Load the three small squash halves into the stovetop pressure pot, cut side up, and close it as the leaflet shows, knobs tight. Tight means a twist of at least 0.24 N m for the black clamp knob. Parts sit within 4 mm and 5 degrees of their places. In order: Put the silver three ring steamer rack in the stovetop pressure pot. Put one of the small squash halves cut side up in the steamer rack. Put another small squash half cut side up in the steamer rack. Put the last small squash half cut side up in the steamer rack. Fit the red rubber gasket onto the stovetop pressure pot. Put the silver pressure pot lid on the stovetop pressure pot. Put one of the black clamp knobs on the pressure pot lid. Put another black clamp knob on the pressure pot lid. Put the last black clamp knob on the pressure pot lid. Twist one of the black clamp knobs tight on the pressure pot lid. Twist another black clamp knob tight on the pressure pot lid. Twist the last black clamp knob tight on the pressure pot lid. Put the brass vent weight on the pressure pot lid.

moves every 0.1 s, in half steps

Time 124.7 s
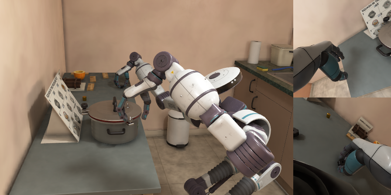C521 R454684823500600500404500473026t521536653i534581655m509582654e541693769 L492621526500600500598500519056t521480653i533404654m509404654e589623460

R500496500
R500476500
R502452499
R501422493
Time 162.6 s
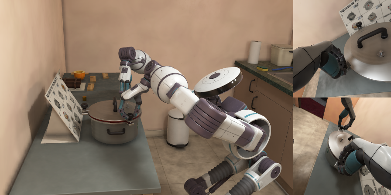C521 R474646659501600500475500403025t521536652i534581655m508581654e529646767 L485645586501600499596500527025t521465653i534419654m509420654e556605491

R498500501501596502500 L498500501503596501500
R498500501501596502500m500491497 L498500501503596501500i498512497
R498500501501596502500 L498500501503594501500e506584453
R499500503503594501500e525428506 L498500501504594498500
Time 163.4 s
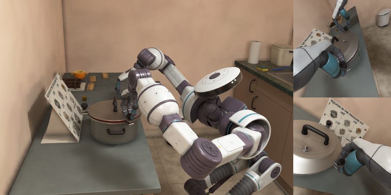C521 R474646659500600500400500505025t523535653i534580655m508580654e536624765 L484645585499600500545501411025t521465653i534419654m509420654e554639477

R497500504500594500500 L499500503499594498500
R498500505503596501500 L499500503499596498500e436536560
R499500503502600499500 L499500503499598498500
R499500503502604499500 L499498503498604496500e430516585
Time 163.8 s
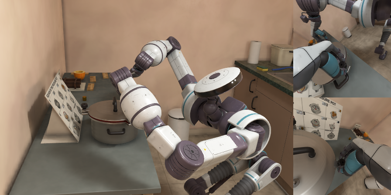C521 R474646659500600499422501562025t523534653i534580655m508579654e542589748 L484645585499600501486501401025t521465653i534419655m509420654e541648488

R500500504502608499500t500521494i498490497m500494498 L499500503496608497500t502478494m499509497e442476583
R500500504502606499500t500511498i499495499m500497499 L500500504495608498500t501489498i499506499m500504499e464426573
R500500504501602497500t501500500i500501500m500501500 L500498504496602500500t500501500i500501500m501500500e478400566
R499500503501584497500t501500500 L499498503496584500500i500499500m501499500e492404553
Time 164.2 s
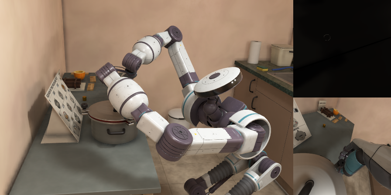C521 R474646659499600499494501600028t521532653i534580655m508579654e540569724 L484645586499600502416501445027t522467653i534418655m509420654e532637503

R498502501503548496500t501500500i500502500m500501500 L501498502497546499500m500499500e498436532
Ri500502500m500501500 L500498500t499500500i500499500m500499500
R500502500t502501499i500503500m500502500 Lt499501500i500499500m500498500
Rt502498499i500506500m500506500 L500500500496500500500t500505500i500495500m500493500
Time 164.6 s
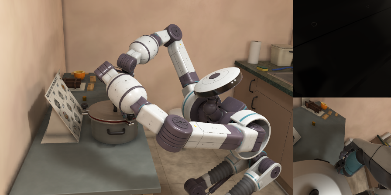C521 R474646659500600500508500600032t522530653i534582655m508581654e539565718 L484645586500600501410501456031t521468653i534416655m509418654e532629507

Rt501497499i500506500m500506500 Lt500506500i499495500m500492500
Rt500497500m500505501 Lt500504500i499497500
Rm501503501 Lt500501500m500498500
R502500499500482500500t499500501i499500500 L500500500500484500500m500501500
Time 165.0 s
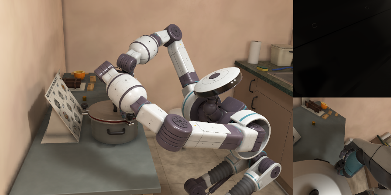C521 R473646659500600500506500600041t522527653i534588655m509587655e539565718 L484645586500600500411500455041t521473653i533412655m509411655e531629507

R500500500498442501500 L500500500500442500500e531492450
R500500500498406501500 L502498499500406500500e560484418
R503498501500390500500t500501500e515586619 L504496498501390502500e578478403
R504498500500390500500 L502498499503388501500e586476406
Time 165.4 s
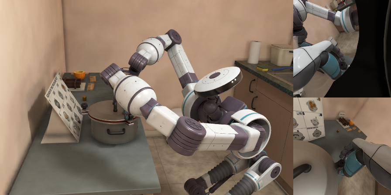C521 R474646659501600501443500582040t521528654i533587655m509588655e541576735 L484645586500600498457498410040t521472653i533412655m509412654e542625494

R501500502498394501500 L499500498504392500500e592468414
R498500501498398501500 L499498498504398503500
R501502502498402501500 L502500499504402503500e591444445
R500500500498406501500 L503498501504406503500e593426462
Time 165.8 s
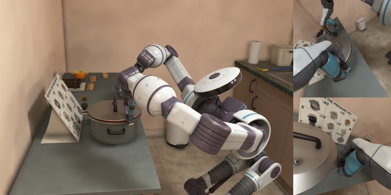C521 R474646659501600501403501523040t522528654i533587655m509588655e540605758 L484645586501600499529498404040t521472653i533412655m509412654e560616481

R500500500498412501500 L502500499504412503500
R500502500498420501500 L502500499502420504500e574418498
R498502501498424501500 L500502500502424504500e559428507
R498500501499426498500 L500500500501424502500e533456509
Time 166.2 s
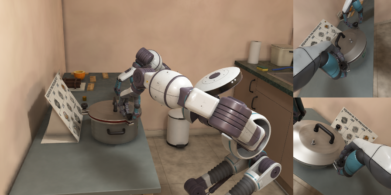C521 R474646659500600500407500464040t522528654i533587655m509588655e532638767 L484645586501600500577499437040t521472653i533412655m509412654e575599480

R498500501499426498500 L500502500501424502500e507482510
R497500499500424500500 L499500498501424502500e490490516
R500502500500418500500 L500500500499418503500e477486526
R501502502501412497500 L501500502498410501500e459486540
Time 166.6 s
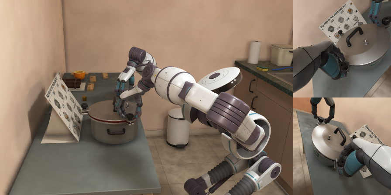C521 R474646659499600500442500419040t522528654i533587655m509588655e527654767 L484645586501600501599500490040t521472653i533412655m509412654e574596483

R501500502501410497500 L501500502498408501500e437500550
R498500501499408498500 L500500500496408500500e418520555
R497500499499408498500t500503500i500498500m500498500 L500500500496406500500t500498500i500503500m500502500e407528565
R497500499499408498500t500506500i500495500m500494500 L500502500497406499500t500494500i500506500m500505500
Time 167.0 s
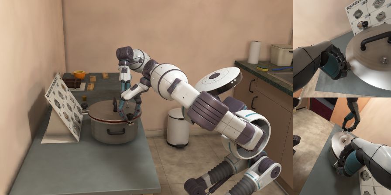C521 R473646659499600500506500400037t522529654i533587655m509587655e529642766 L484645586500600502584499554038t521471653i533414655m509413654e558599493

R500500500501410497500t500509500i500491500m500491500 L501502502497406499500t500491500i500509500m500509500
R502500499501432497500t500511500i500496500m500489500 L503500501496430500500i500506500m500510500
R501502497501468497500t500502499i500499499m500498499 L501500502496468500500t501501500i500506500m500505500
R500502500501516497500t500510497i499496498m499496497 L500502500497514499500t501494498i500504498m499503498
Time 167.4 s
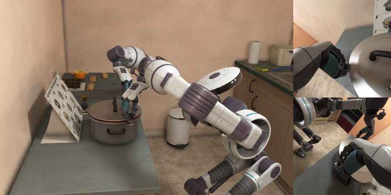C521 R473646659500600500542500409029t522534654i534583655m509582656e527626761 L484645586500600501558499582029t521469654i534420655m509419655e551595505

R501502502502560499500t501519493i499492497m499492495 L500502500497558499500t502484496i499507498m499506497
R501502502500584500500t501522493i499490497m499490495 L500502500497584499500t502475493i499510497m499509496e526544425
R500500500500592500500t502521493i499489497m499487495 L500500500500594500500t502475493i498511497m500510496
R500500500500594500500t502520494 L500500500503594501500t502475493i498512496m500511496e531568416
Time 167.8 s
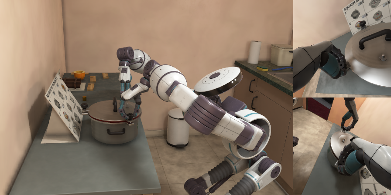C521 R474646660501600500484500401026t522537652i534582654m509583654e529643767 L484646586501600499594500535026t521466653i534421655m509419654e556603493

R499498498501596502500 L499500498503594501500t502476493
R498498501501596502500m500488496 L499500498503596501500
R497498499501596502500 L499500498502598499500e512588441
R498498501501594502500 L499500498502596499500
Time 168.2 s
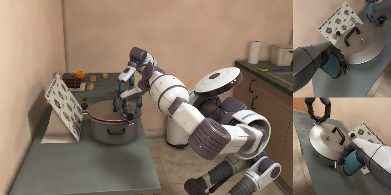C521 R474646659501600500424500435026t523535653i534581654m509582654e527654767 L485646586500600498594499467025t521466653i533421654m509420654e559620479

R498498501501592502500e537404507 L499500498504592498500
R496500502503592501500 L499500498504590498500
R497500504503590501500e549342483 L497500499504590498500
R497498504503590501500 L497500499502590499500
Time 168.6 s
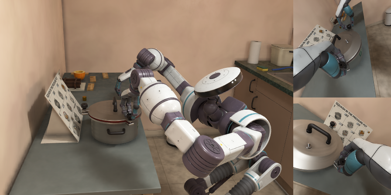C521 R474646659501600500400501496026t523535653i534580654m509581654e536628767 L485646586500600500554500416025t521466653i534421654m509419654e555636477

R497498504501588502500t499522493i498491498 L496500502502590499500e447554537
R499498503503590501500 L498500501501592497500
R497500504502594499500 L496500502499596498500
R497500504502600499500 L496500502499600498500e432526575
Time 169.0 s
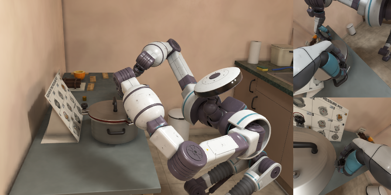C521 R474646659500600499419501559026t522534653i534580654m509581654e543593752 L485646586499600500489500401025t522466653i534421654m509420654e543647486

R498500505502606499500 L496500502499604498500e435506582
R498500505502610499500t500519495i499494498m499493497 L496500502497608499500t500481495i499509498m499509497e450462577
R499500503504608498500t500508498i500498499m500497499 L499500503497608499500t500493498i500504499m500504498e466416572
R500498504503602496500t501500500i500501500m500501500 L499500503497604499500t500501500i499500500m500501500e484392563
